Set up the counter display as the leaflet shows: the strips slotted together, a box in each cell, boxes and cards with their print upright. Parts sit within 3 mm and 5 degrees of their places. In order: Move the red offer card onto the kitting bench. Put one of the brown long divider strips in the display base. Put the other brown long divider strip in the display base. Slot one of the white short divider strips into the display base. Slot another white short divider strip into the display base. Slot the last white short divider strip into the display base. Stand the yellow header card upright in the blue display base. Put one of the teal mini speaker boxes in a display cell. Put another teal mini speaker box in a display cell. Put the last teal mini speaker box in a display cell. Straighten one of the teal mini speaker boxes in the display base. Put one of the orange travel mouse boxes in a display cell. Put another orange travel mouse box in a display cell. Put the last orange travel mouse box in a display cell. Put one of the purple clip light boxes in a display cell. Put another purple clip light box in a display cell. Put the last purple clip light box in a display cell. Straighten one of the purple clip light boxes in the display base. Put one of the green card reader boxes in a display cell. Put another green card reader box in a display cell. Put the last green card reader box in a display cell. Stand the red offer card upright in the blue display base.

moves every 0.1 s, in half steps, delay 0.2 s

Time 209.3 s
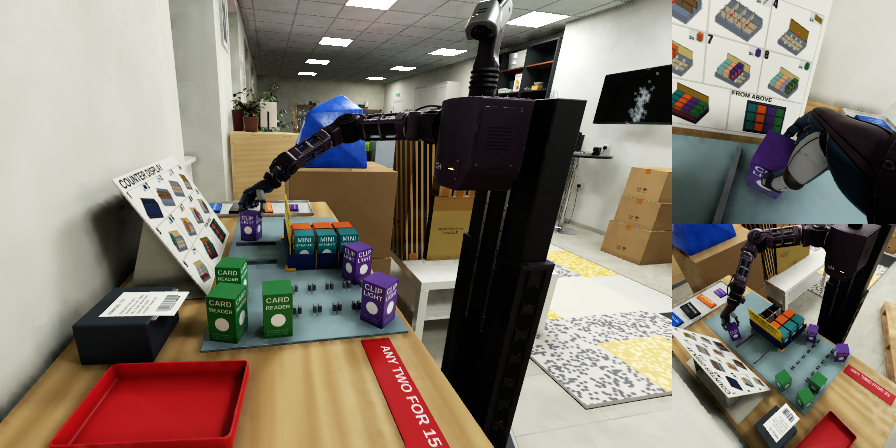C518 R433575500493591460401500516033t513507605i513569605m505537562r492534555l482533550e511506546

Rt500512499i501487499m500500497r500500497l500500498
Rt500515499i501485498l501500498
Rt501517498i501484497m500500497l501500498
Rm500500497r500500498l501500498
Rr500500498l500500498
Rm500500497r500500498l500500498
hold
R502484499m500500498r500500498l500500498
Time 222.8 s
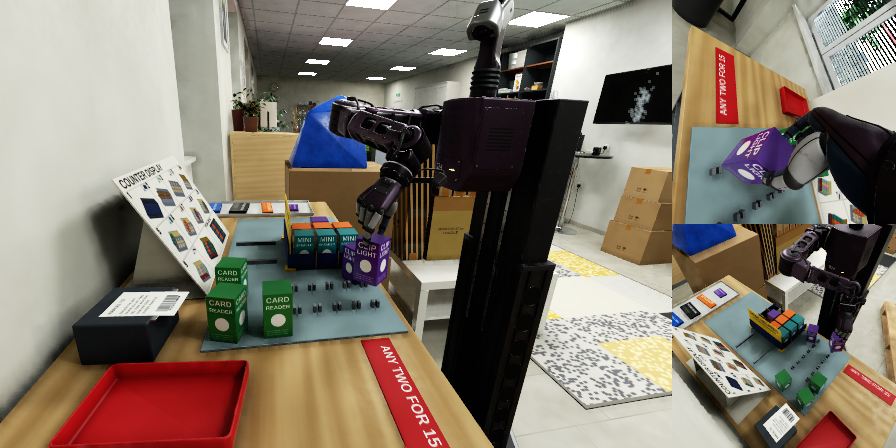C518 R515552407482598510450500413031t513509605i513567606m505538553r492535548l482534543e503494482

R450466598502472499500e491480640
R450470598502472499500
R448474599502472499500
R447480600502474499500
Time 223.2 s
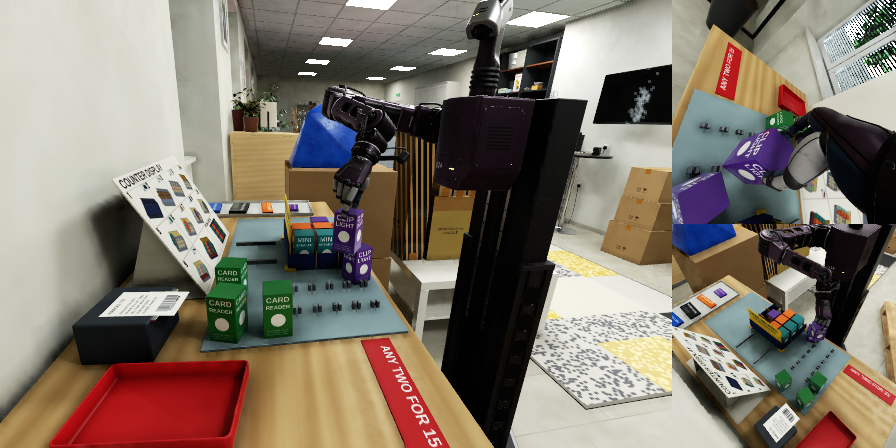C518 R505545425480598507466500406031t513509605i513567606m505538553r491535547l482535542e500489511

R447484600500474500500
R448488599500472500500
R448492599502472499500
R447494600503472501500t502516498r500501499
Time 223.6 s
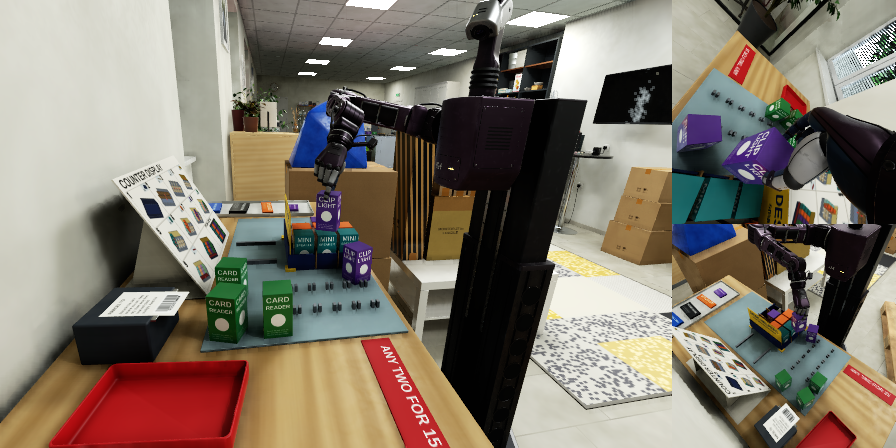C518 R492541449480598503488500401031t513509605i513567606m505538553r491535547l482535542e507488537

R448498599503472501500
R447500597502472499500e535522554
R451504591502472499500e528518540
R465522569501478502500
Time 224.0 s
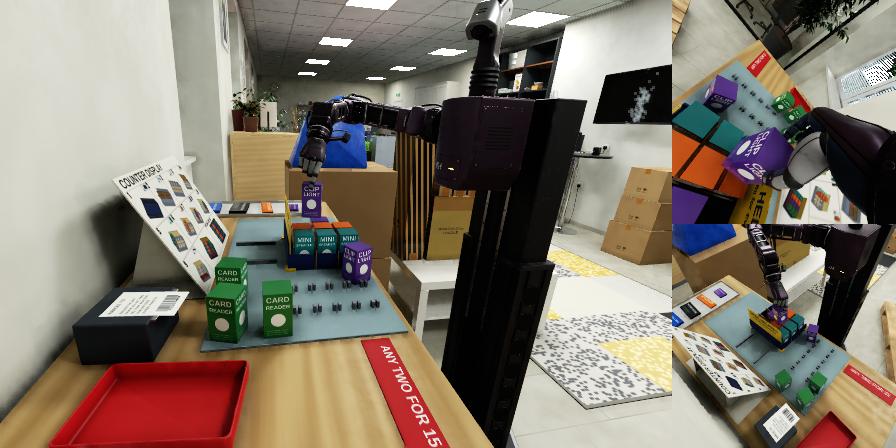C518 R482541468480598500505501400031t514509605i513567606m505538553r491536547l482535542e516493552

R479542544501486502500
R490558521
R497564504
R501558497
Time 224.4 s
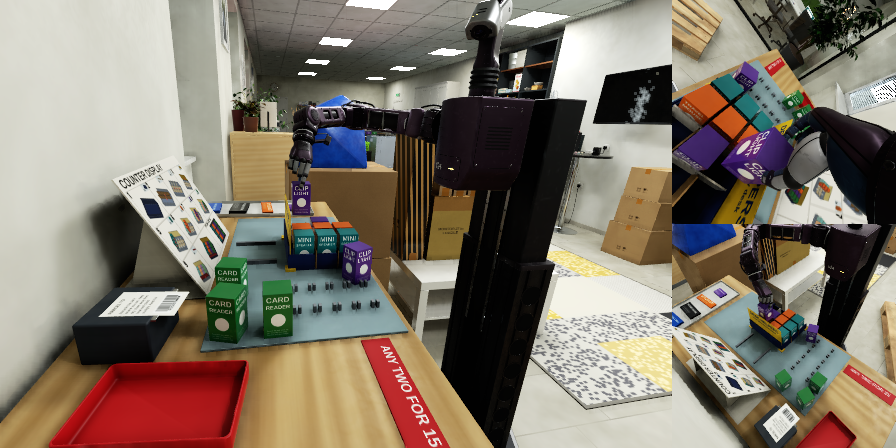C518 R474549481480598497519501402031t514509605i513567606m505538553r491536547l482535542e518498555

R504544498
R504522498
R502506499
hold
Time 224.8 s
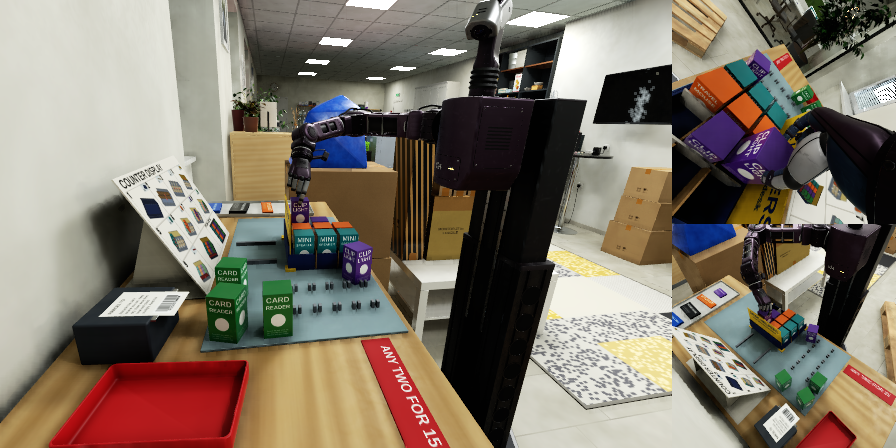C518 R474558481480598497519501402031t514509605i513567606m505538553r491536547l482535542e518503555

hold
R503498496
hold
hold
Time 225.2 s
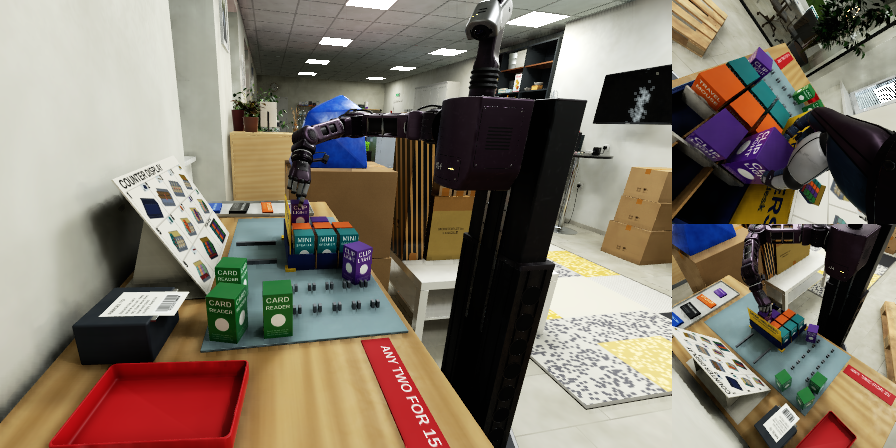C518 R474558481480598497519501402031t514509605i513567606m505538553r491536547l482535542e518503555

hold
R501502497
R501506497
R504510498
R504512498
R502510499
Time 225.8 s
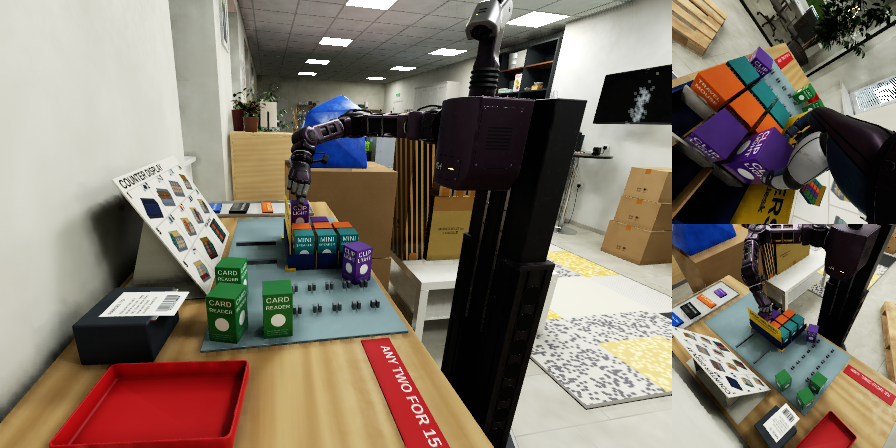C518 R474559481480598497519501402031t514509605i513567606m505538553r491536547l482535542e518503555

R502510499
R502510499498500501500
R502510499
R503510501497500499500
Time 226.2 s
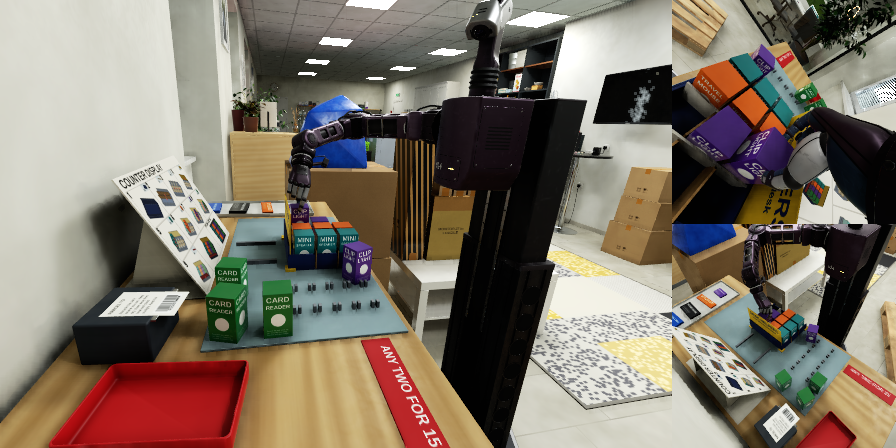C518 R474562481480598497519501402031t514509605i513567606m505538553r491536547l482535542e518505555

R503510501
R502510499
R502510499498500501500
R500510500
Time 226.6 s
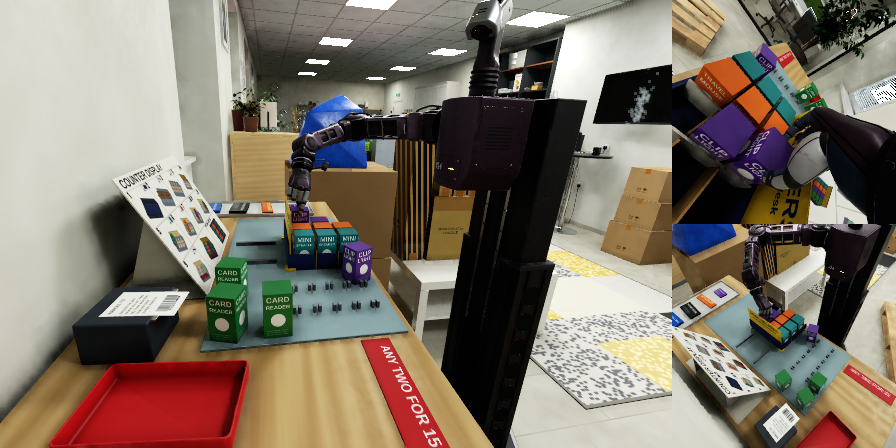C518 R474565482480598496519499402031t514509605i513567606m505538553r491536547l482535542e518506555

R500510500497500499500e500500500
R502510499
R502510499
R502510499498500501500
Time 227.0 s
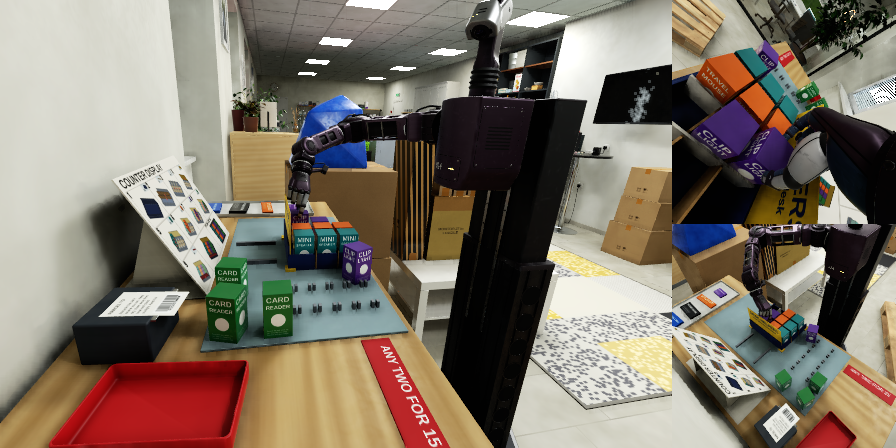C518 R474567482481598494519498402031t514509605i513567606m505538553r491536547l482535542e518507555

R502510499
R503510501
R504510498
R504510498
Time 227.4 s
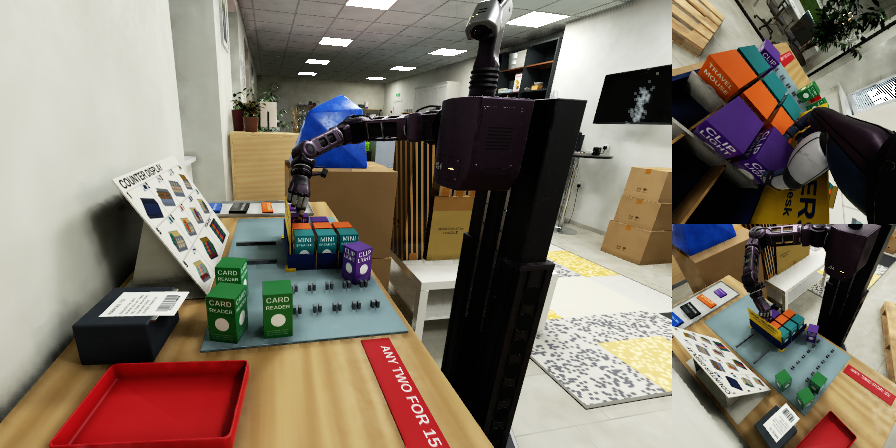C518 R474569482480598493519497402031t514509605i513567606m505538553r491536547l482535542e518508555

R502510499
R502506499
hold
hold
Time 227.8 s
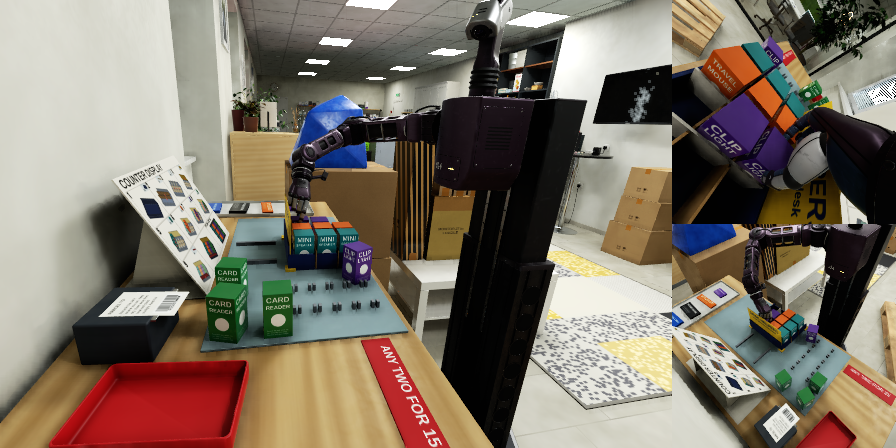C518 R474572482481598493519497402031t514509605i513567606m505538553r491536547l482535542e518509554

hold
Rt500515498i501484497
hold
R503498496
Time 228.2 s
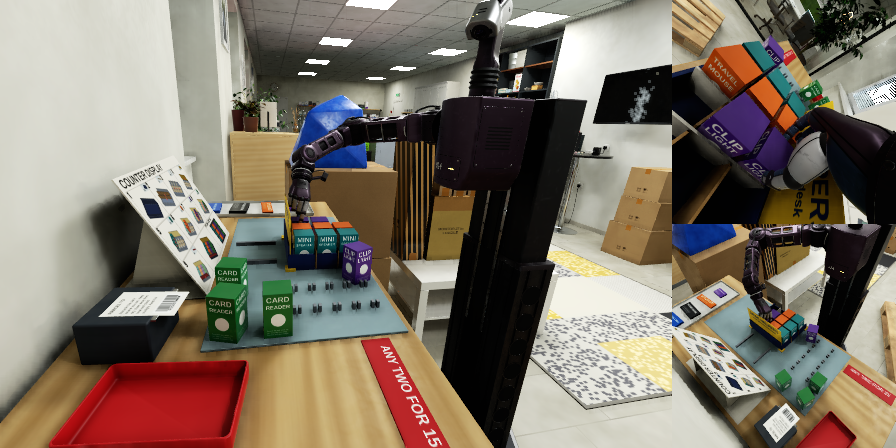C518 R474572482480598493519497402031t514509605i513567606m505538553r491536547l482535542e518509554

hold
hold
hold
Rt500512499i500490499
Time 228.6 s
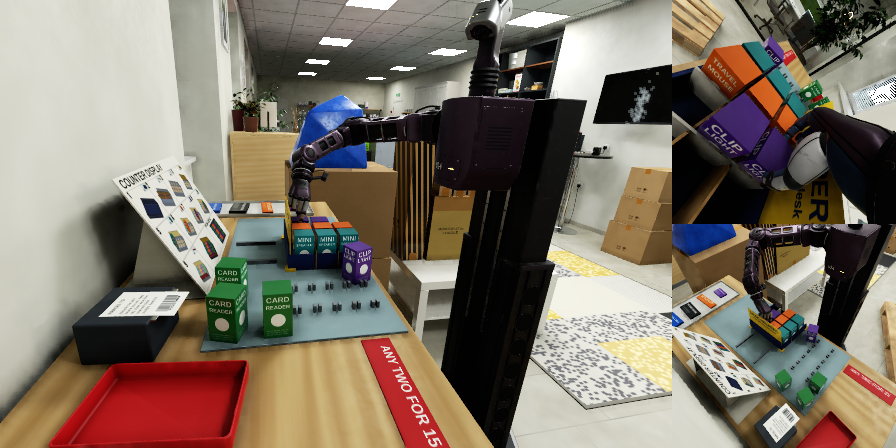C518 R474572482480598493519497402032t513508604i513567605m505538553r491536547l482535542e518509554

Rt500503500i500497500
R502500499t500499500i500501500
Rt500498500i501502500
hold
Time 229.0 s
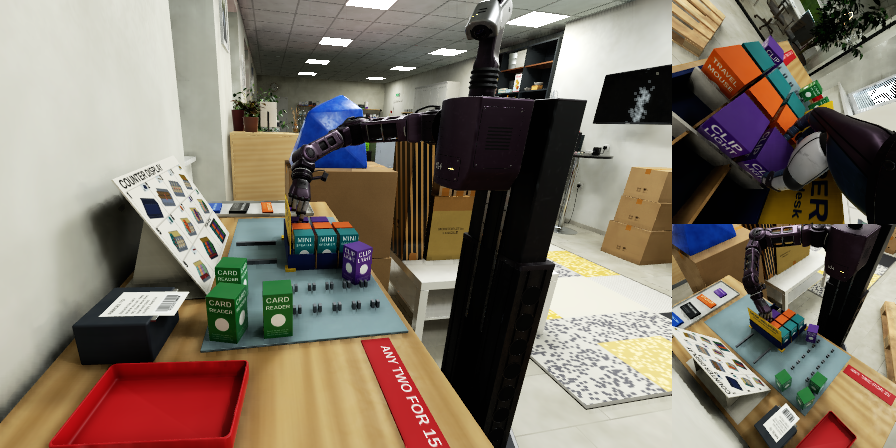C518 R474572482480598493519497402034t513507604i513568605m505538553r491536547l482535542e518509554

R502498499t500499500
hold
hold
R502494499t500501500
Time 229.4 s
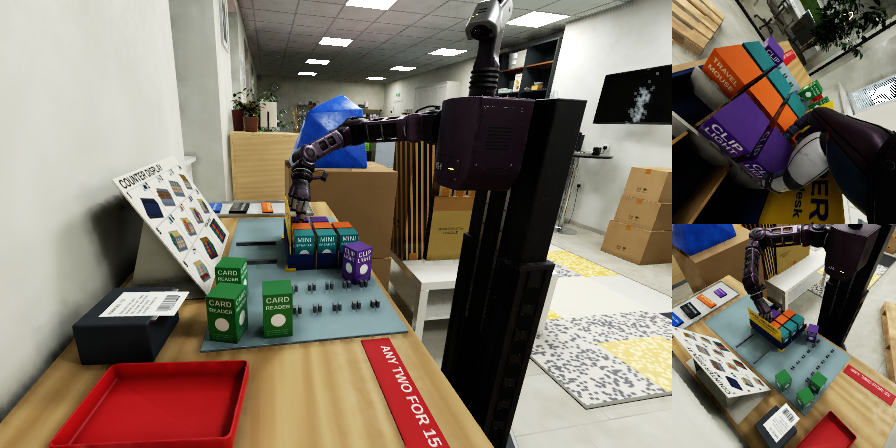C518 R474572482480598493519497402036t513505604i513570605m505538553r491536547l482535542e518509554

R503478496
R506464490501498497500t501500500
R523466471505492491500t501500500i500502500
R541476447510486484500t500499500i500503500m500499504r500500501l500500502
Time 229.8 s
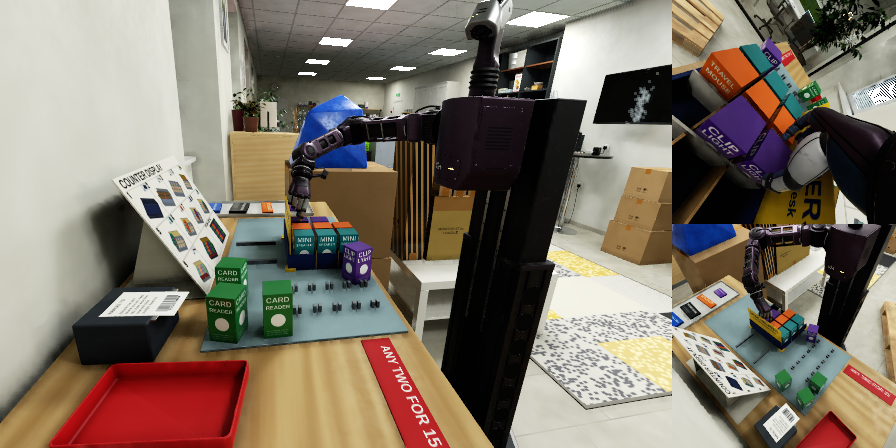C518 R475568482481598493519497402035t513506604i513570605m505538553r491536547l482535542e518508555

R554490429512482479500t499500500i499503500m500500505r500498505l501498503e463488451
R561498421512482474500t499499500i500503500m500500505r500499504l500499504e456488437
R563502420514480473500m500500505r500499506
R563500420514480473500t500498500i500502500m500499504r500499504l500500501
